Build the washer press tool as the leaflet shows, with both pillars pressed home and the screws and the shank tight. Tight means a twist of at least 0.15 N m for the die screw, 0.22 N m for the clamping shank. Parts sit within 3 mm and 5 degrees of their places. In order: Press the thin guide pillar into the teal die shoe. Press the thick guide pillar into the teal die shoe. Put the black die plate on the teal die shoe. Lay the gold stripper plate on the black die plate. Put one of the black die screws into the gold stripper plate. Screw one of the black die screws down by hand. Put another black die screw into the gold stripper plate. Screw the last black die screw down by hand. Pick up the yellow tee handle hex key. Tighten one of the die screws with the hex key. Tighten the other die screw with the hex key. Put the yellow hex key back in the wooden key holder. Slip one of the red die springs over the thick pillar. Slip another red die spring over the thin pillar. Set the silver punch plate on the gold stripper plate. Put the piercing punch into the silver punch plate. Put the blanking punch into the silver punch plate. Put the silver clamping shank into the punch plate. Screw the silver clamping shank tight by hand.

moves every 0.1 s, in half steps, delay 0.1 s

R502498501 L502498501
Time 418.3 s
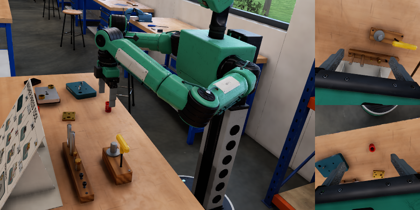C525 R466623599500600500544500410110e456607682 L469617496500600500544500410110e544593450

B504499503
B514497510
B526494520
B536492528
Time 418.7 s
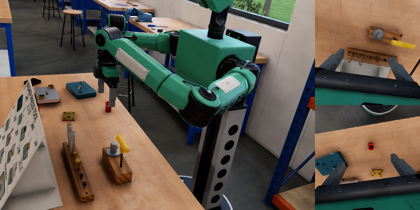C525 R460622594500600500547500411110e447608676 L468616491500600500547500411110e543593448

B542491532
B543490532
B540491530
B532493525
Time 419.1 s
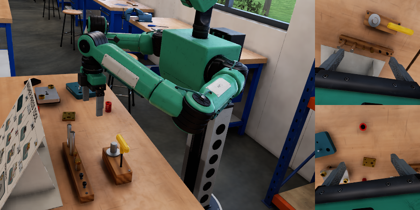C525 R441623576500600500555500416110e422607657 L458617475501600500555500416110e539593439

B520496516
B509498507
hold
hold
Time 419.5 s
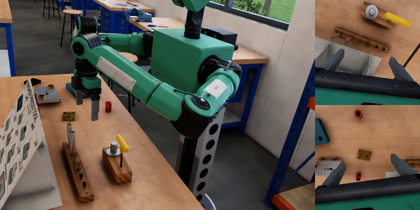C525 R438623571500600500557500418110e415607651 L458617470500600500557500418110e539593436

hold
hold
E497501
L504498502 E481508
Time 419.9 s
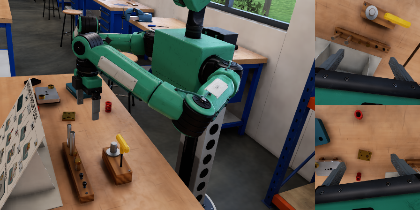C525 R437623570500600500557500418110e415607651 L457617469500600500557500418110e538593436

L505496502 E457518
E440526
E443524
R502498501
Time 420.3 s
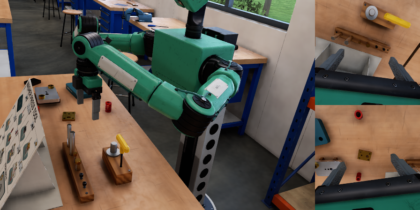C525 R437623570500600500557500418110e415607651 L457617470500600500557500418110e538593436

hold
hold
hold
hold
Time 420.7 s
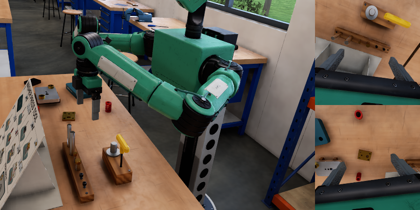C525 R437623570500600500557500418110e415607651 L457617470500600500557500418110e538593436

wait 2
R502496490500506500500e497494491 L512496498
R501496478500516500500e495484481 L527496496e524486490
R505498458500532500500e489470468 L550496492e548470477
R506502438500546500460e487456453 L571494489e569460474
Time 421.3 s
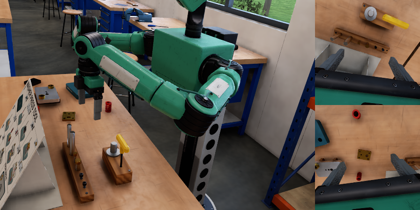C525 R437623567500600500550500413110e414603647 L461617469500600500557500418110e544590433

R501504419500558500460e487442441 L583490485e585448475
R496508408500568502460e490432432 L591486486e593446478
R497510404500572502460e495432426 L592486484e590468482
R499508405498572500467e499454419 L590488484e583492485
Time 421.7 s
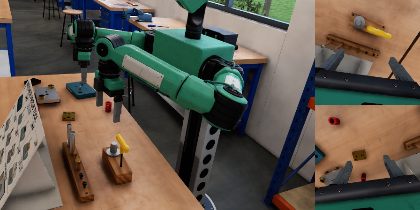C525 R437625546500600501498501400048e412589633 L482614466500600500557500418110e565580428

R499508403498572500500e501482413 L588492483
R497510404498572502500 L587492485
R496512406498572502500 L587492485
R500512409498572500500 L587488487
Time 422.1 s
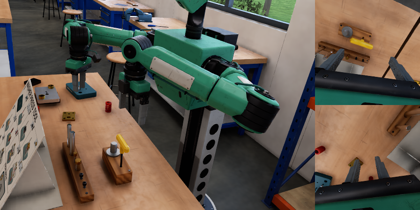C525 R436627525500600501446501416037e413586614 L501613462500600500557500418110e584582427

R500516411498572500500 L587488489
R498522411498570502500 L586488491
R498530413498566502500 L585490489e583506511
R498538421498562500500 L585492487
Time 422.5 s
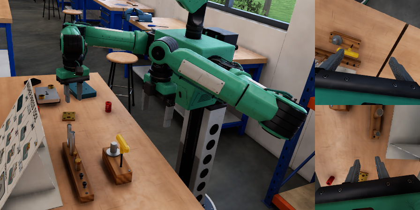C525 R436631507500600500414500450037e417587595 L517611459500600500557500418110e603584428

R498546445498544500500 L584494491
R499550469498526500500 L584494493
R498538490498512502500 L582494491
R500524502 L582494491
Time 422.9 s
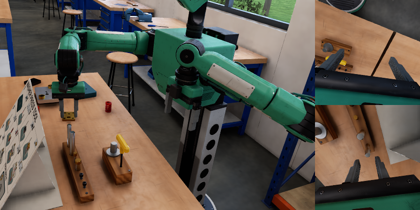C525 R435641496501600500403501477037e420591588 L536610456500600500557500418110e623588434

R501510504500500500500 L575492489
R502502502 L562492490
L544494493
L524496500
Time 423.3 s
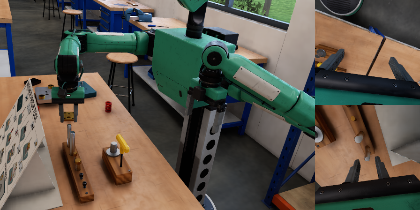C525 R435644496500600500403500477037e420592588 L551609454500600500557500418110e636592441

L510496504
hold
hold
hold
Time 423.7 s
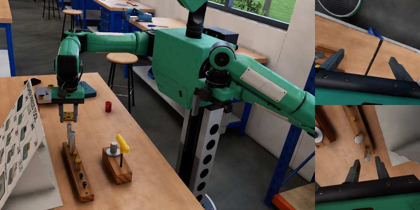C525 R435644496500600500403500477037e420592588 L553609453500600500557500418110e637592441

hold
hold
R501496506 L501496504
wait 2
R502498502
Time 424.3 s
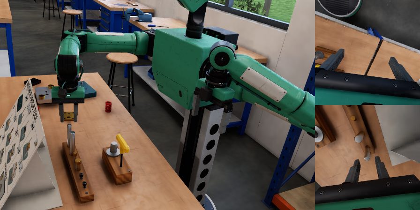C525 R435643496500600500403500477037e420592588 L553609454500600500557500418110e637592441

L501498504
hold
R501506504
R503516505
R503530505
R502540502
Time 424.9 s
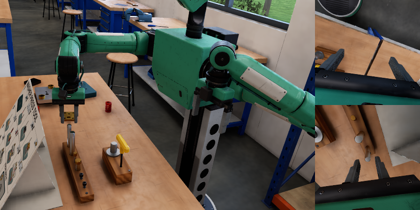C525 R436647496500600500403500477037e420594588 L554609454500600500557500418110e637592441

R500546502
R500542502
R499530504
R499518504
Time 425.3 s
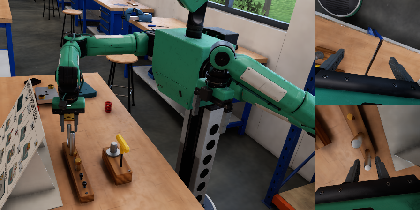C525 R436656496500600500403500477037e420599588 L553609454500600500557500418110e637592441

hold
hold
R502498502500500500464
hold
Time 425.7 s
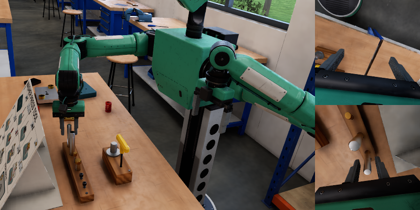C525 R435657496500600500403500477033e420600588 L553609454500600500557500418110e637592441

hold
R499498504
R499496504
R501482504
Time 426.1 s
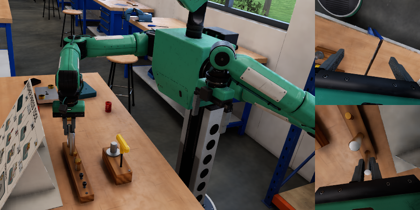C525 R435657496500600500403500477016e420600588 L553609454500600500557500418110e637592441

R501464504
R501458504
R503460505
R502476502
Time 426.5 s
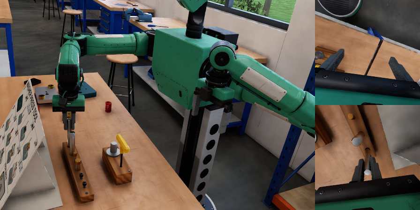C525 R436650497500600500403500477016e420596589 L553609454500600500557500418110e637592441

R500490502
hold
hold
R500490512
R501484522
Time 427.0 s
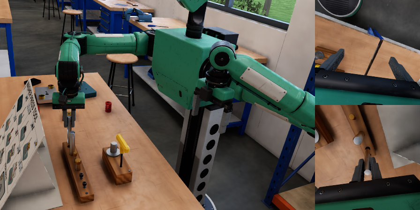C525 R436649497500600500403501477016e419595589 L553609454500600500557500418110e637592441

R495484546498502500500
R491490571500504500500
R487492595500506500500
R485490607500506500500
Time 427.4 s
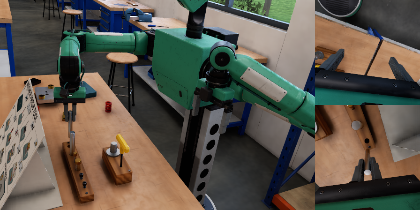C525 R434647508500600500402500479016e415594603 L553609454500600500557500418110e637592441

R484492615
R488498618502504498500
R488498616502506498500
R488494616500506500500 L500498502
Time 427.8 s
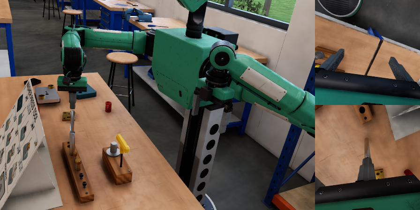C525 R431646533500600500402500483000e411595628 L554609454500600500557500418110e637592442

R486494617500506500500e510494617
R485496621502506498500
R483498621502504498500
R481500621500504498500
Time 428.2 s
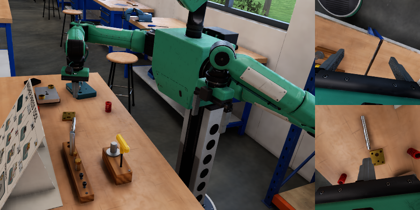C525 R427644562500600499401500487000e415594654 L553609454500600500557500418110e637592442

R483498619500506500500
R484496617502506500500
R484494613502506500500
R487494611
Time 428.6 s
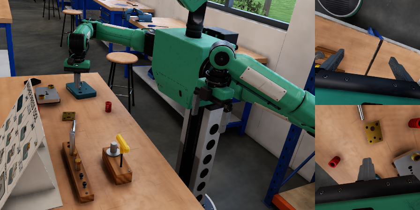C525 R423644584500600499400500491000e426595680 L553609454500600500557500418110e637592441

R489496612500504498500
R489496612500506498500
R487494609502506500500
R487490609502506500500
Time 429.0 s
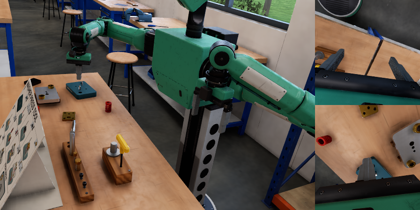C525 R420643608500600499400500495000e443594701 L553609454500600500557500418110e637592441

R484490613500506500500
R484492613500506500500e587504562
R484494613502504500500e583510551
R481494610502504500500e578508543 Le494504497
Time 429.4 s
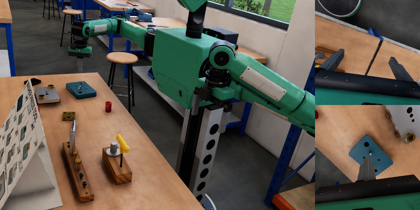C525 R416642633500600499400500499000e463595716 L553609454500600500557500418110e636593441

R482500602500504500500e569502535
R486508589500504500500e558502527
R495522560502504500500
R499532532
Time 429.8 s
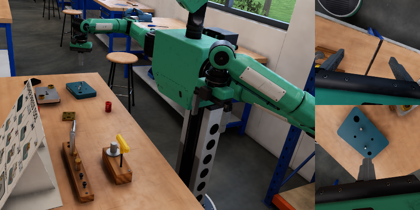C525 R412643654500600499400500502000e476595722 L553609454500600500557500418110e636593441

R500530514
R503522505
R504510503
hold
